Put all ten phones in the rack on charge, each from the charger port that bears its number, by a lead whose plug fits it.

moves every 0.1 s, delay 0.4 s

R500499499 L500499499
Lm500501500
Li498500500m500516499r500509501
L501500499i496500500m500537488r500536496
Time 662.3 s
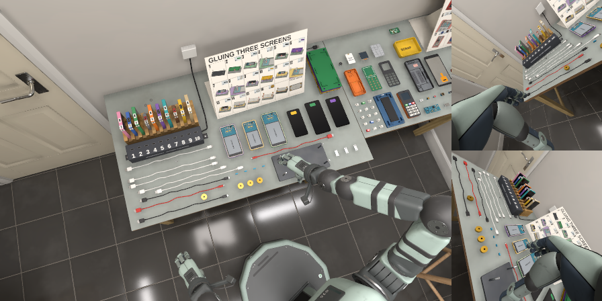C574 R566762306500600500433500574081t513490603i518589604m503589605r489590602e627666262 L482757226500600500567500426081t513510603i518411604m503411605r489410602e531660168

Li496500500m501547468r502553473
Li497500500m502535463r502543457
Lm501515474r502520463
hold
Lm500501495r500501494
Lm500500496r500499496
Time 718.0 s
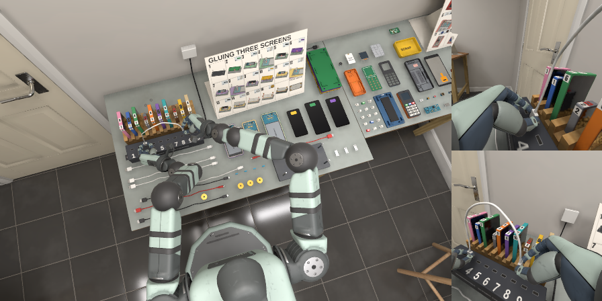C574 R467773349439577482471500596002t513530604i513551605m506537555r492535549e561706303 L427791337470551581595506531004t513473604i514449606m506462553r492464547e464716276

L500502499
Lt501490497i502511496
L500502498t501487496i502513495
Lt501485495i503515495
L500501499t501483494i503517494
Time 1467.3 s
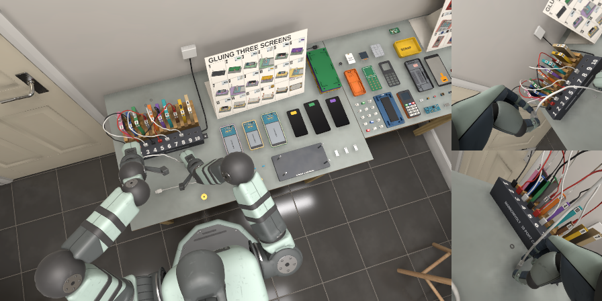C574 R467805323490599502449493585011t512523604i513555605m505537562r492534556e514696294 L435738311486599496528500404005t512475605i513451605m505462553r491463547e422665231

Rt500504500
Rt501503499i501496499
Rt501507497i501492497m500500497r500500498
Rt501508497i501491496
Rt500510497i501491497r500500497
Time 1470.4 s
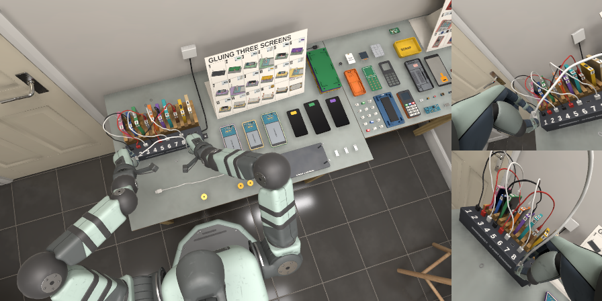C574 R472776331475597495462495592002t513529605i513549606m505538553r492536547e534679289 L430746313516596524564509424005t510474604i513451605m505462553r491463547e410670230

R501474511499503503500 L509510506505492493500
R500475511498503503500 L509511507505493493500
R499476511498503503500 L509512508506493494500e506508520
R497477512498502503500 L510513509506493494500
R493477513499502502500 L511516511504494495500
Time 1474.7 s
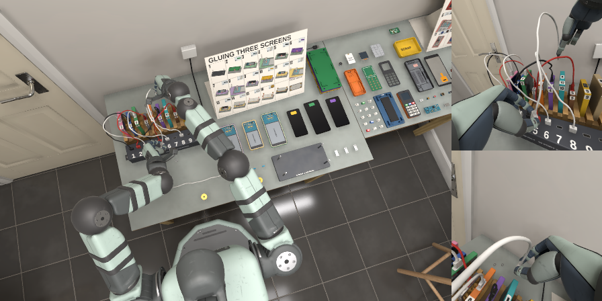C574 R443753377461592491475499597002t513529605i514548606m505538553r492536547e512707298 L446770332529579554588501452005t512474604i514451605m505462553r491463547e426684261

R503505497500500499500 L501503499
R503505497 L501503498
R503505496 L502504498
R503504496 L502505498
R503504496t502509497 L502505499
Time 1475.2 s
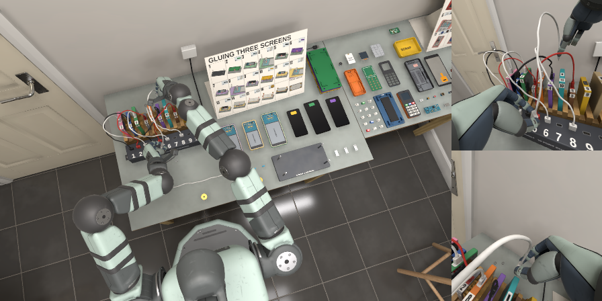C574 R444756377461592491475499597002t513529605i514548606m505538553r492536547e513707298 L446772332530579554588500452005t513475604i514451605m505462553r491463547e426685262

R503504496 L501504499
R503504495 L501504498
R502503495 L501504498
R502503494 L501504498
R503503493 L501503498t500489497
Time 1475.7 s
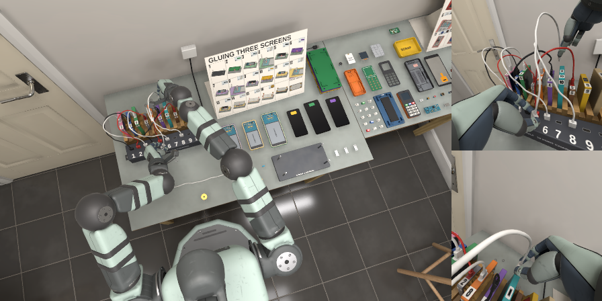C574 R445759375462592491475499597002t513529605i514548606m505538553r492536547e514705298 L447774332530579554588500452005t513475605i514451605m505462553r491463547e427687264

R503502493 L501503498
R503501493 L501503498
R503501493 L501504499
R504500493 L501504499
R504500494t500510497 L502504499
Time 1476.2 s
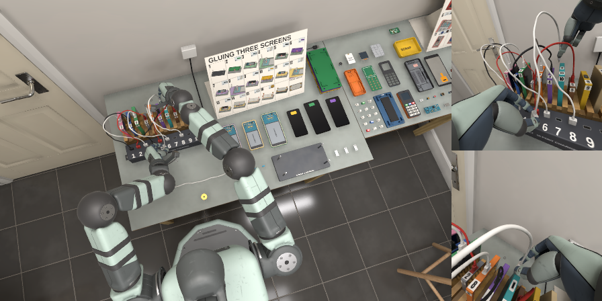C574 R445761373462592491475499597002t513529605i514548606m505538553r492536547e516703298 L447777331530579554588500452005t513475604i514451605m505462553r491463547e427688265

R504500494 L502503498
R504500494 L501504498
R505500494 L501504498
R505501495 L502504499
R505501497 L502503499
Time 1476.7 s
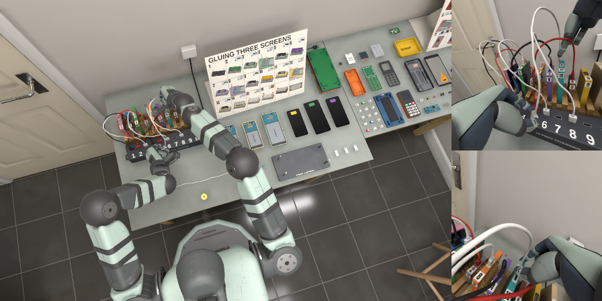C574 R447761371462592491475499597002t513529605i514548606m505538553r492536547e518700298 L447779331530579554588500452005t512474604i514451605m505462553r491463547e428689266

R504500498 L501502499
R503500499
hold
hold
hold
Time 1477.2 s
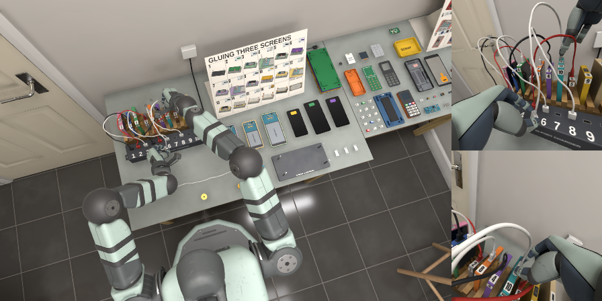C574 R449762369462592491475499597002t512529605i514548606m505538553r492536547e520697297 L448781331530579554588500452005t512474604i514451605m505462553r491463547e429691267

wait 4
R500499499
hold
hold
L505500500500499500500
L511500501
L518500503
L522500504
L525500505500499500500t503489497
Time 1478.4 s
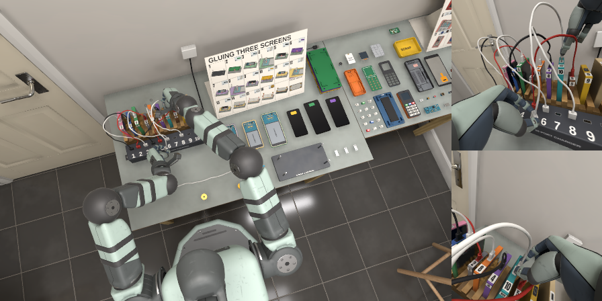C574 R449762369462592491475499597002t512529605i514548606m505538553r492536547e520697298 L448781331530579554588500452005t512474604i514451605m505462553r491463547e429691267

L527501506
L527501507501499500500
L526500508501499500500
L524499512500498500500
L522499517500498500500
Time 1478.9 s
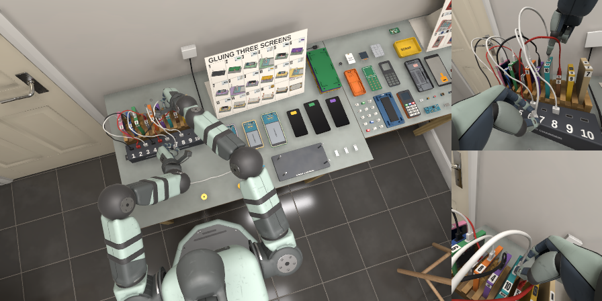C574 R449762369462592491475499597002t512529605i514548606m505538553r492536547e520697298 L459782334529579554589500453005t513475604i514451605m505462553r491463547e440693271

L518500520e514516507
L514501520500499500500e508518508
L510501517500499500500t500489497e504517508
L506500512501499500500
L502500506
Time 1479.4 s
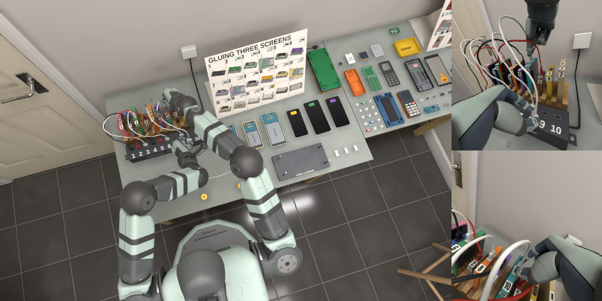C574 R449762369462592491475499597002t512529605i514548606m505538553r492536547e520697298 L470782341527579555590500456005t513475605i514451605m505462553r491463547e449697273

hold
L500499499
hold
hold
hold
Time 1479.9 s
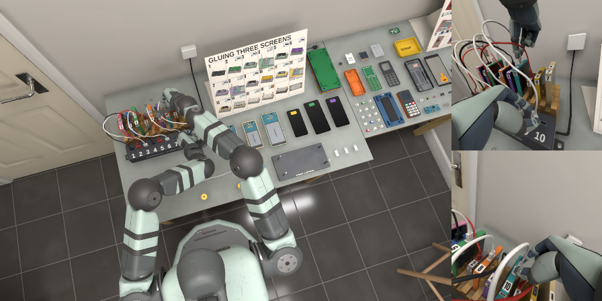C574 R449762369462592491475499597002t512529605i514548606m505538553r492536547e520697298 L474783348526578556590500457005t512474604i514451605m505462553r491463547e452703276

hold
L499499498
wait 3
R500500499
R500500499501501500500
R499501499501502500500
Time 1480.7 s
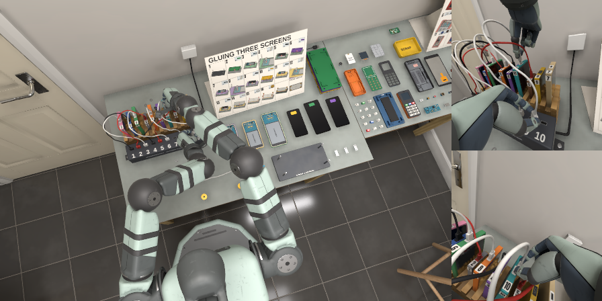C574 R449762369462592491475499597002t512529605i514548606m505538553r492536547e520697298 L474783348527578556590500457005t512474604i514451605m505462553r491463547e452703276

R499500499500502500500
R499500499
R500500498500501500500
R500500498
hold
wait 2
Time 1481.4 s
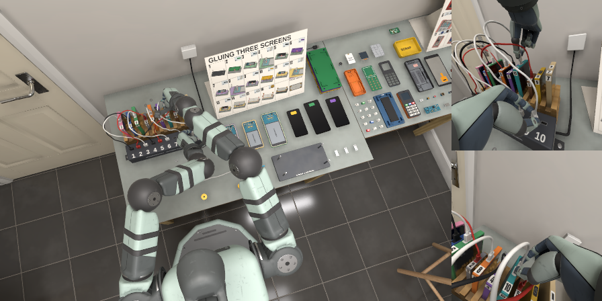C574 R449762370462592492477499597002t512529605i514548606m505538553r492536547e519698297 L474783348527578556590500457005t512474604i514451605m505462553r491463547e452703276

hold
R501500498
hold
R500500499
R500500499
hold
R501501499
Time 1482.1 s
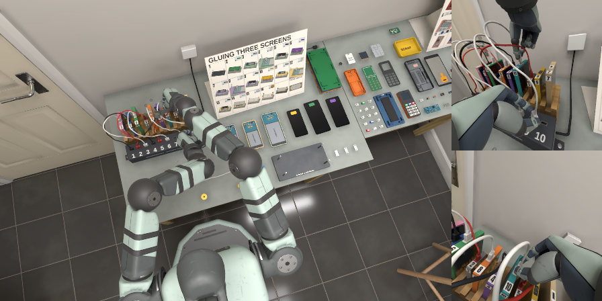C574 R449763369462592492477499597002t512529605i514548606m505538553r492536547e519698297 L474783348527578556590500457005t512474604i514451605m505462553r491463547e452703276

R500501499
R500502499
hold
R500502498
R500502498
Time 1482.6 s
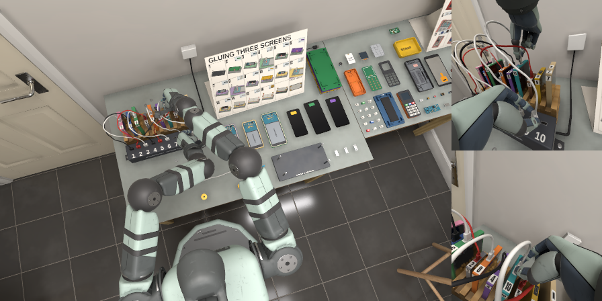C574 R449763370462592492478499597002t512529604i514548606m505538553r492536547e519698297 L474783348527578556590500457005t512474604i514451605m505462553r491463547e452703276

hold
R500499499
hold
hold
hold
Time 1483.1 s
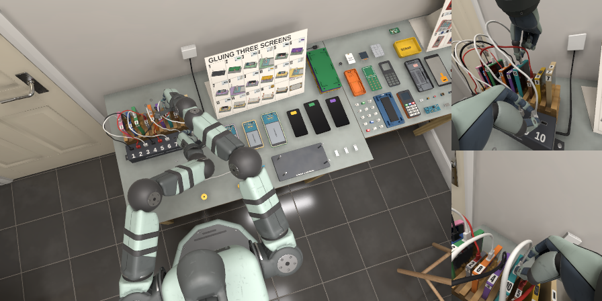C574 R449764370462592492478499597002t512529604i514548606m505538553r492536547e519698298 L474783348527578556590500457005t512474604i514451605m505462553r491463547e452703276

hold
hold
R500500498t502513496i502487495
R500502498i502486495
R500502498t502514495
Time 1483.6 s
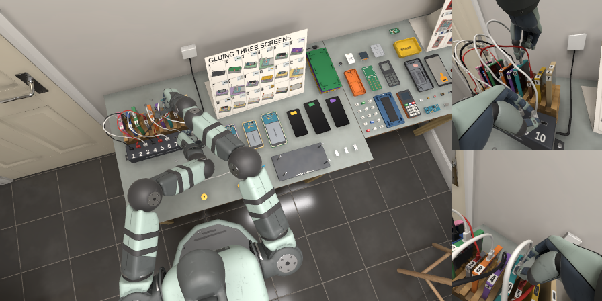C574 R449763370462592492478499597002t512529604i514548606m505538553r492536547e519698298 L474783348527578556590500457005t512474604i514451605m505462553r491463547e452703276

R500503498
hold
R500504498
hold
R500504498
